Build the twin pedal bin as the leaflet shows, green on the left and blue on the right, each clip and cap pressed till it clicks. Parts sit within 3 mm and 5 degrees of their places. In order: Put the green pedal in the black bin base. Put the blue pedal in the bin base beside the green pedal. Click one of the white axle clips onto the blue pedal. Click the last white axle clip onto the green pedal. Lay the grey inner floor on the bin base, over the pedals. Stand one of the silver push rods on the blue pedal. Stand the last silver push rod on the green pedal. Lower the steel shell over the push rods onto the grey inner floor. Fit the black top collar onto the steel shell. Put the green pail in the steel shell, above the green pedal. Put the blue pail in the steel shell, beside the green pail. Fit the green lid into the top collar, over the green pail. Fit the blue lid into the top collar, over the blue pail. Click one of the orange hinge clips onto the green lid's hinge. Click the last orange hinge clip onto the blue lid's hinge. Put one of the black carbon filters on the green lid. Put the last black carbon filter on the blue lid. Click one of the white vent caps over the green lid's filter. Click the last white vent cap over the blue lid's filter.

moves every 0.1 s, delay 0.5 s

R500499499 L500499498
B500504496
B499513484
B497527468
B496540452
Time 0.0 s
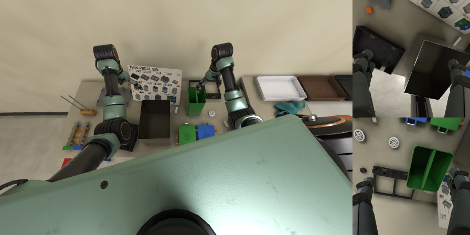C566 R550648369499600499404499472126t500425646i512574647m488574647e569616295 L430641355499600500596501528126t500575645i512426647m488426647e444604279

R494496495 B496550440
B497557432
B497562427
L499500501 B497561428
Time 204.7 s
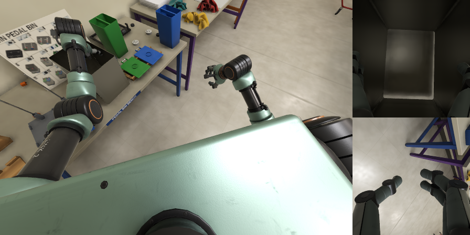C566 R548629368484581556478442578032t500475646i512524647m488524646e595615275 L379617382458587527555500584126t500587635i512410638m488410638e424585290

Lt500538459i500461451
Lt500538459i500461451
Lt500538459i500461451
Lt500538459i500461451
Lt500538459i500461451
Lt500538459i500461451
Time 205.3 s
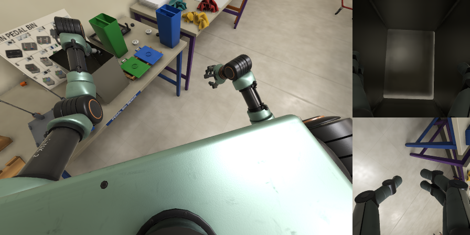C566 R548629368484581556478442578032t500475646i512524647m488524646e595615275 L379617382458587527555500584126t500587635i512410638m488410638e424585290

Lt500538459i500461451m500464459
Lt500538459i500461451
Lt500537462i500462454m500466462
Lt500537462i500463455m500467463
Lt500537462m500467463
Lt500537462i500463456m500468464
Li500464457m500469464
Lt500538462i500465458m500469466
Lm500470466
Li500465459m500471467
Lt500538462i500466460m500472469
Lm500473470
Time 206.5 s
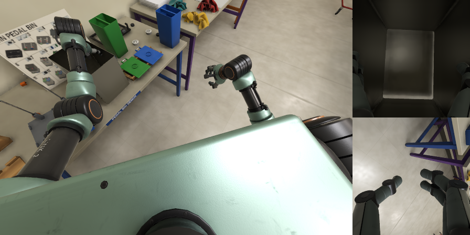C566 R548629368484581556478442578032t500475646i512524647m488524646e595615275 L379617382458587527555500584126t500586636i512409638m488409638e424585290

Li500466461m500475472
Lt500538461i500467461m500476473
R501497499 L501494498t500537461i500467462m500477474
R501494499e497496501 L501490498t500537461m500476472e500492501
R500489498e497491501 L501486498t500537462i500467463m500477473e500487501
R500484498e497486500 L501481498t500537462i500467463m500478473e500482501
R501481498e497483500 L501479497i500468464m500477473e500479501
R501477498e497479501 L500474498t500536462i500469465m500477473e500475501
R501473498e498478503 L500470498t500536462i500469466m500477473e500474502
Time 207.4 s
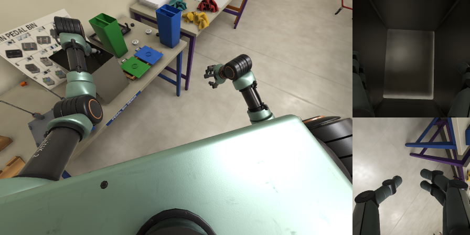C566 R548628368484581556478442578032t500475646i512524647m488524646e596615275 L379616382458587527555500584126t500587635i512410638m488410639e424585290

R500472498e498478504 L501469498t500536463i500470467m500477473e500474502
R501474499e498479503 L501472497i500471469m500476473e500475502
R501476499e497479502 L501474498t500535463i500472470m500476473e500475501
R501477499e497479501 L500474498t500535463i500471469m500476473e500475501
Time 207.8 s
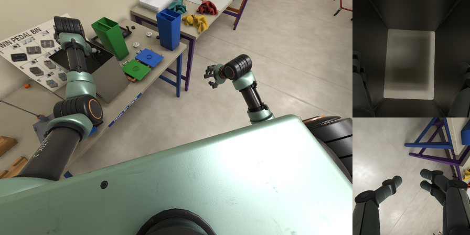C566 R548628368484581556478442578032t500475646i512524647m488524646e596616275 L379616382458587527555500584126t500588635i512410639m488411640e424586290

R500477498e497480501 L501474498t500535463i500472469m500476472e500475501
R500476498e497480501 L501474497i500473470m500475472e500476501
R501477498e497479501 L501474498t500535463i500474471m500475472e500475501
R501477498e497479501 L501474498t500535463i500475472m500475472e500475501
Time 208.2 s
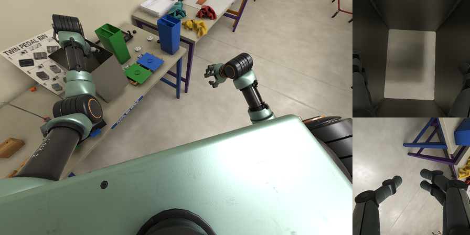C566 R548627368484581556478442578032t500475646i512524647m488524646e596615275 L379615382458587527555500584126t500589634i512412640m488412641e424584290

R501478498e497480501 L501475498t500534464i500476473m500475472e500476501
R501476499e497480502 L501474498t500534464i500476473m500475472e500476501
R501478499e497480501 L501475498t500534464i500476473m500475472e500476501
R501476498e497479501 L501473498t500534464i500475472m500475472e500475501
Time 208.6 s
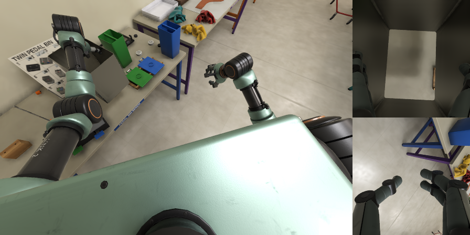C566 R548627367484581556478442578032t500475646i512524647m488524646e596616275 L379615382458587527555500584126t500589634i512412641m488413641e424585290

R500477498e496480501 L501475497t500534464i500475472m500475472e500476501
R500477498e496480501 L501475497t500534464i500475472m500474472e500476501
R501477498e496479501 L501475497t500534464i500475472m500474472e500475501
R501477498e497479500 L500474498t500534464i500475472m500475472e500475501
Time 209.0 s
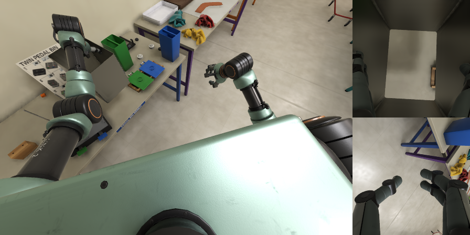C566 R548627368484581556478442578032t500475646i512524647m488524646e596614275 L379615382458587527555500584126t500590633i512413641m488413641e424584290

R501477498e497479501 L501475498t500534464i500475472m500475472e500475501
R501477498e497480502 L501473498t500534464i500475472m500474472e500475502
R501477498e497480502 L501474497t500534464i500475472m500474472e500476502
R501478498e496481501 L501475497t500534464i500475472m500474472e500476501
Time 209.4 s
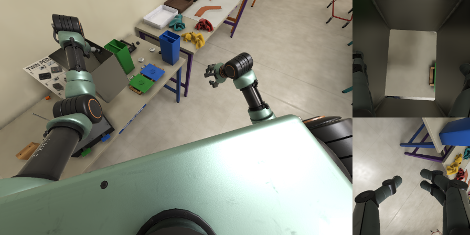C566 R548627368484581556478442578032t500475646i512524647m488524646e596616275 L379615382458587527555500584126t500590633i512413641m488413641e424585290

R500478498e496481501 L501476497t500534464i500475472m500474472e500476501
R500476498e496480501 L501474498t500534464i500475472m500475472e500475502
R501478498e497480501 L501475498t500534464i500475472m500475472e500475502
R501478498e497480501 L501476497t500534464i500475472m500474472e500476501
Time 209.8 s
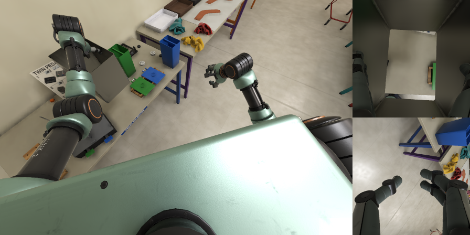C566 R548627367484582556478442578032t500475646i512524647m488524646e596616275 L379615382458587527555500584126t500590633i512413641m488413641e424585290

R501481498e496482500 L501478497t500534464i500475472m500474472e500477501
R501483498e495482498 L501481497t500534464i500475472m500474472e500478501
R501489498e495488498 L500486498t500534464i500475472m500475472e500483501
R501494498e496495500 L500491497t500534464i500475472m500474472e500490501
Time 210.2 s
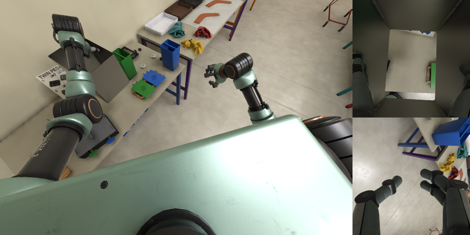C566 R548627367484581556478442578032t500475646i512524647m488524646e596616275 L380615382458587527555500584126t500590633i512413641m488413641e424585290

Lt500534464i500475472m500474472
R500497498 Lt500534464i500475472m500474472
Lt500534464i500475472m500475472
Lt500534464i500475472m500475472
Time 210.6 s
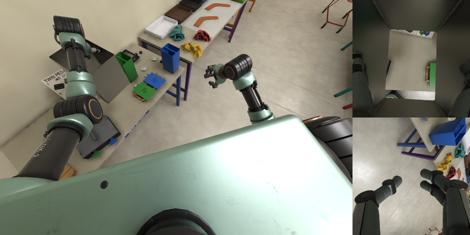C566 R548629368484581556478442578032t500475646i512524647m488524646e596615274 L379617382458587527555500584126t500590633i512413641m488413641e424585290

Lt500534464i500475472m500474472
Lt500534464i500475472m500474472
Lt500534464i500475472m500474472
Lt500534464i500475472m500475472
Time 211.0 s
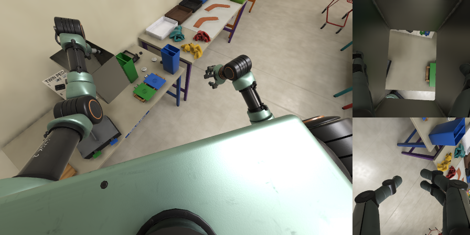C566 R548629367484582556478442578032t500475646i512524647m488524646e596615274 L379617382458587527555500584126t500590633i512413641m488413641e424585290

Lt500534464i500475472m500475472
Lt500534464i500475472m500474472
Lt500534464i500475472m500474472
Lt500534464i500475472m500474472
Lt500534464i500475472m500475472
Lt500534464i500475472m500475472
Lt500534464i500475472m500474472
Lt500534464i500475472m500474472
Lt500534464i500475472m500474472
Lt500534464i500475472m500475472
Lt500534464i500475472m500475472
Lt500534464i500475472m500474472
Lt500534464i500475472m500474472
Lt500534464i500475472m500474472
Lt500534464i500475472m500475472
Lt500534464i500475472m500475472
Lt500534464i500475472m500474472
L501498497t500534464i500475472m500474472
Lt500534464i500475472m500474472
Lt500534464i500475472m500474472
Lt500534464i500475472m500475472
Lt500534464i500475472m500475472
Lt500531470i500481477m500481477
